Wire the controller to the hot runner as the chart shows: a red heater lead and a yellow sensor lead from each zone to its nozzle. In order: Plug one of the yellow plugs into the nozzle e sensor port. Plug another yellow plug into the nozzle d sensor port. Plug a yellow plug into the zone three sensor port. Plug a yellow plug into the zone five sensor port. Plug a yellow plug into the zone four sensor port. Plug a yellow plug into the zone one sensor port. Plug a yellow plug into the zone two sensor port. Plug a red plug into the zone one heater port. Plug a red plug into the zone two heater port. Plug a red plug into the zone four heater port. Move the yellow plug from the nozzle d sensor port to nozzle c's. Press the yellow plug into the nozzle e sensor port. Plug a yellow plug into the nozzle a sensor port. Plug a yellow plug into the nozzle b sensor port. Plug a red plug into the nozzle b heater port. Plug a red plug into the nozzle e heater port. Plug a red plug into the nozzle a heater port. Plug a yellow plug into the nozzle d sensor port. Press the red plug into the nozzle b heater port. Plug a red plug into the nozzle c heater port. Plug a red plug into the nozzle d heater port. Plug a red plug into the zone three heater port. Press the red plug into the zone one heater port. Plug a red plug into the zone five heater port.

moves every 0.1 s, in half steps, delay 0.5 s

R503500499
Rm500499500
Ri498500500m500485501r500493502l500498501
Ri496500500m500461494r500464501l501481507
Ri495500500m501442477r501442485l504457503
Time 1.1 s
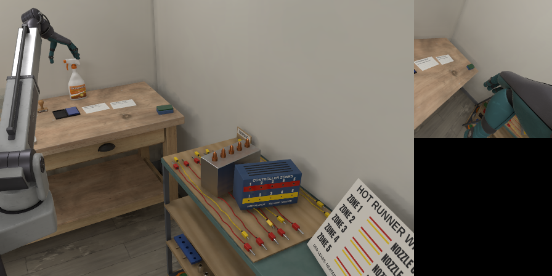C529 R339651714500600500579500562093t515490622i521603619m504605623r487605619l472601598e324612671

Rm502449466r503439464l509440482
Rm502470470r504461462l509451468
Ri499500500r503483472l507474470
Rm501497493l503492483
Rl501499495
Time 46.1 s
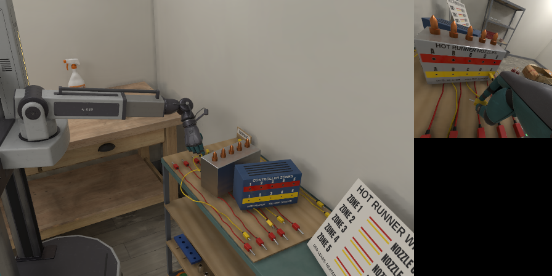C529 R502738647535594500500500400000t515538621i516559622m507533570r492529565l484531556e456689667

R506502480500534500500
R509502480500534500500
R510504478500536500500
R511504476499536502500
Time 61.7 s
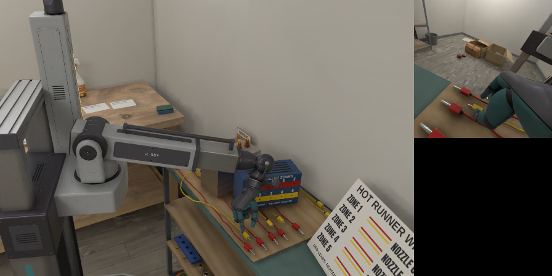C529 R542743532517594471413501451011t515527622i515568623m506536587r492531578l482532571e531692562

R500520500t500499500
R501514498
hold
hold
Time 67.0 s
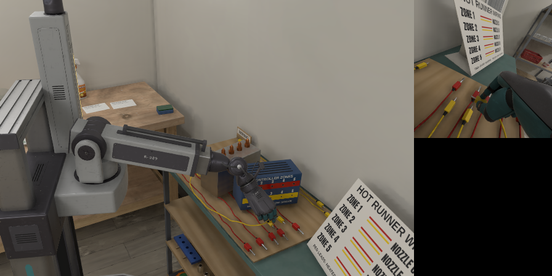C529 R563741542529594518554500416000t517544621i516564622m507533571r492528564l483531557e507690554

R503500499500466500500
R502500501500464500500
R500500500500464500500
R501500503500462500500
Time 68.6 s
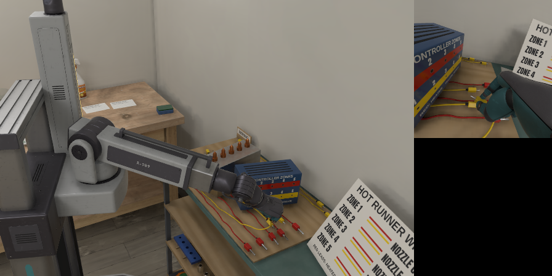C529 R562740544497594534600500508000t516544621i516564622m507533571r492528564l483531557e512690527

hold
hold
R508502513
R514502529
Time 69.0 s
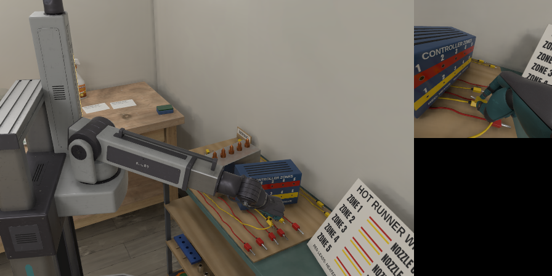C529 R561740544492594533597500525000t516544621i516564622m507533571r492528564l483531557e516690524

R520502545497498501500
R522502553497496501500
R526502558498496499500
R525502556
R521504543500498500500
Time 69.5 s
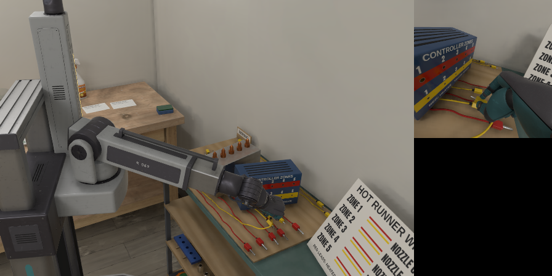C529 R562740546491594534597500525000t516544621i516564622m507533571r492528564l483531557e516690525

R516504530
R509502516
hold
hold
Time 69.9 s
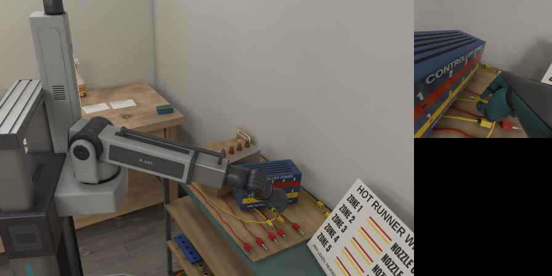C529 R567741558491594532596501527000t516544621i516564622m507533570r492528564l483531557e521690534

hold
hold
hold
R501500503
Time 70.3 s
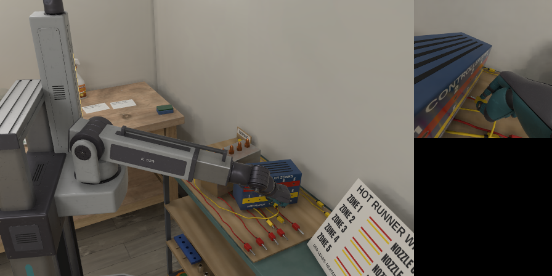C529 R569741564490594532596501528000t516544621i516564622m507533570r492528564l483531557e524691540

R498500506501502498500
R497498508
R497498508502502501500
R500498507t505534477i508458478
R501500506
R499500504
R499500504
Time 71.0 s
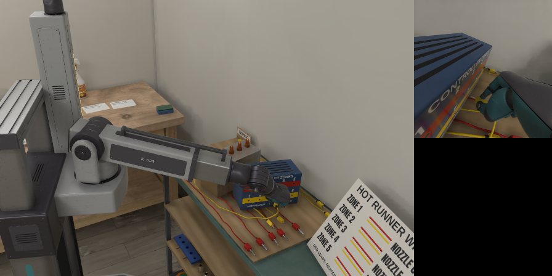C529 R569741564491594532596500527000t516544621i516564622m507533570r492528564l483531557e524691541

R499500504
R502500504
R501500506
R498502506
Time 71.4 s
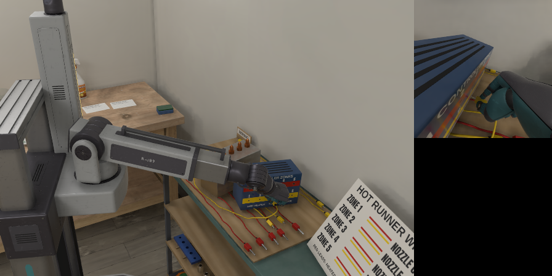C529 R569741566491594533596500526000t516544621i516564622m507533570r492528564l483531557e523691542

R498502506
R502500501
hold
R500500500
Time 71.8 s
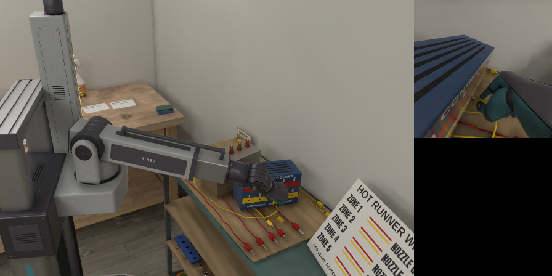C529 R568741567491594533596500526000t516544621i516564622m507533570r492528564l483531557e523690542

hold
hold
hold
Rt508534478
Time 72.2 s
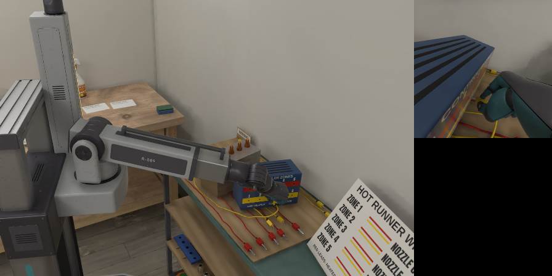C529 R568741567491594533597500526000t514544620i516564622m507533570r492528564l483531557e523690543

R501502503
R499502504
hold
hold
hold
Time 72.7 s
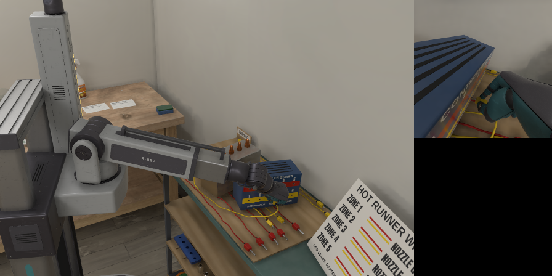C529 R568741567491594533596500526000t514544620i516564622m507533570r492528564l483531557e523690543

R500502500
hold
hold
R500498500
hold
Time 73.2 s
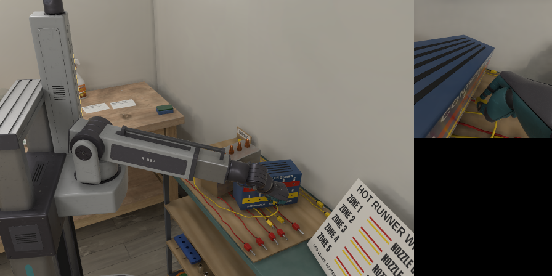C529 R568741567491594533597500526000t515543621i516563622m507533570r492528564l483531557e523690543

hold
R501500503
R501500506
hold
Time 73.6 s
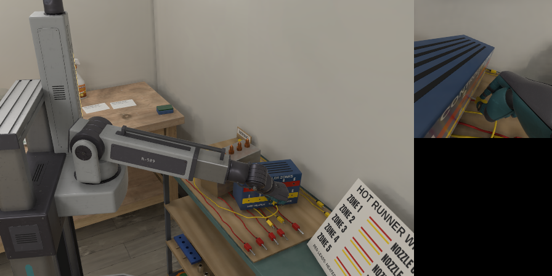C529 R568741567491594533596500526000t515543621i516563622m507533570r492528564l483531557e523691542

R499500502
R500500500
R504502501
hold
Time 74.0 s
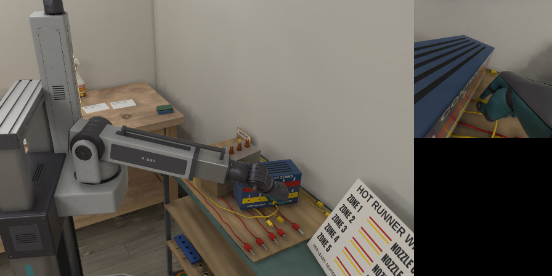C529 R568741567491594533596500526000t515543621i516563622m507533570r492528564l483531557e523690542

R503502499
R501504498t508535477i508459479
hold
R501500503
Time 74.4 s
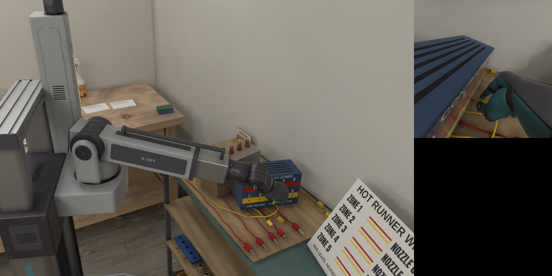C529 R568741567491594533596500526000t515543621i516563622m507533570r492528564l483531557e523690542

hold
R499500504
R501500506
hold
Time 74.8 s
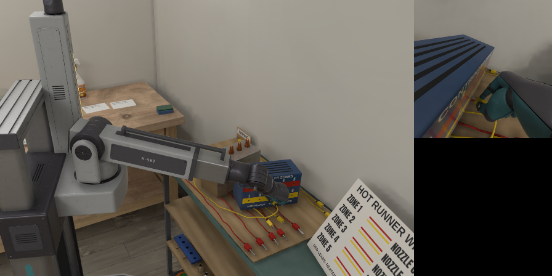C529 R569741567491594533596500526000t516543621i516563622m507533570r492528564l483531557e523691542

R501500503
R501500503
R499500504500498500500
R501500506
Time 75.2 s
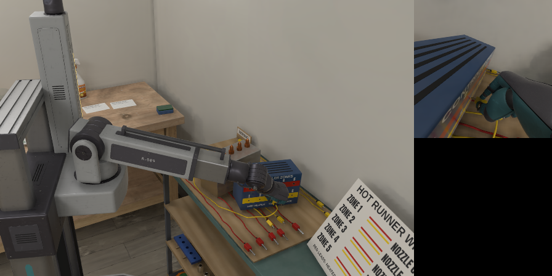C529 R568741567491594533596500526000t516543621i516563622m507533570r492528564l483531557e523691543

R501500506
R499500504499500502500
R498502506
R500502507498498499500
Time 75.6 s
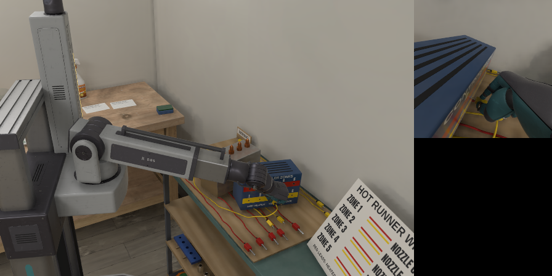C529 R568741568491594532596500527000t516543621i516563622m507533570r492528564l483531557e523691543

hold
R500500507
hold
R500500507499500502500
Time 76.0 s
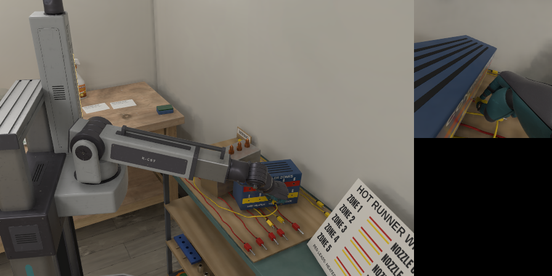C529 R568741568490594532596501527000t516543621i516563622m507533570r492528564l483531557e523690544

R499500509
hold
R499502509
R498502511500500500500
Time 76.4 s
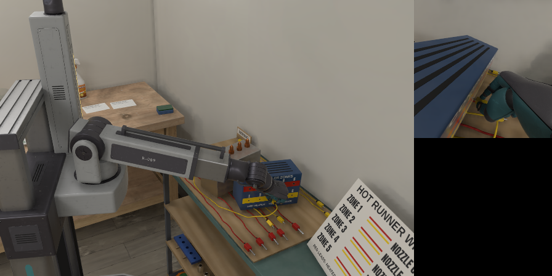C529 R568741569491595531596500528000t515543621i516563622m507533570r492528564l483531557e523690545

hold
R499502512499500502500t510535477i509459479
R499502512499502502500
R500500500500500500500
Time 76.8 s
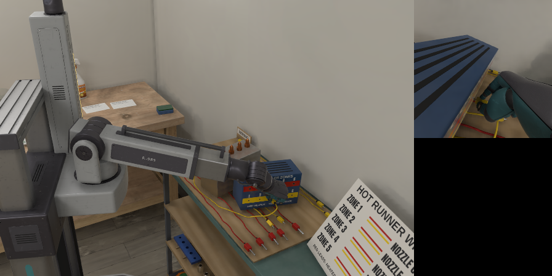C529 R568741569491595530596501527000t515543621i516563622m507533570r492528564l483531557e523690545

hold
hold
hold
hold
